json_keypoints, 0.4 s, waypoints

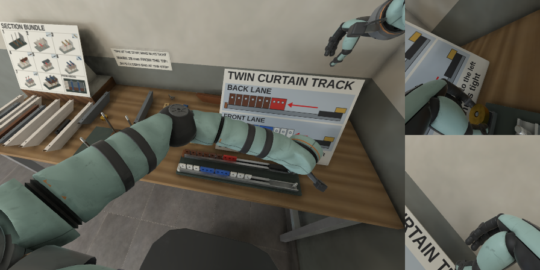R 606 -232 339, 20 2 -98, 97 9 21, 26, tips 13 20 105, 18 58 106, 4 59 105. L 430 -225 51, 0 -1 -100, -82 57 0, 16, tips 13 -22 105, 13 -66 105, 5 -37 62. Base. Head 12 46. Camera 124 14 549, 61 14 -78, 20 -98 -2
{"right": {"points": [580.9, -233.8, 456.6, 583.2, -233.7, 334.5, 627.9, -229.4, 343.9], "thumb": [12.7, 20.1, 104.7], "index": [17.6, 58.4, 105.5], "middle": [4.0, 58.8, 105.2]}, "left": {"points": [430.1, -224.6, 170.7, 414.9, -215.0, 50.6, 444.6, -235.7, 50.7], "thumb": [12.9, -22.5, 104.6], "index": [12.7, -65.6, 105.5], "middle": [5.4, -36.8, 61.9]}, "base": [0.0, 0.0, 0.000], "head": [0.201, 0.800]}

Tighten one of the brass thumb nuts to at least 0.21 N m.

{"right": {"points": [580.9, -234.0, 456.6, 583.1, -234.0, 334.4, 627.9, -229.6, 343.9], "thumb": [12.8, 20.0, 104.7], "index": [17.6, 58.4, 105.6], "middle": [4.0, 59.1, 105.1]}, "left": {"points": [430.1, -224.7, 170.2, 421.2, -219.6, 50.3, 437.6, -231.0, 50.2], "thumb": [13.6, -34.9, 101.1], "index": [13.6, -52.6, 103.3], "middle": [5.4, -36.8, 56.5]}, "head": [0.204, 0.799]}
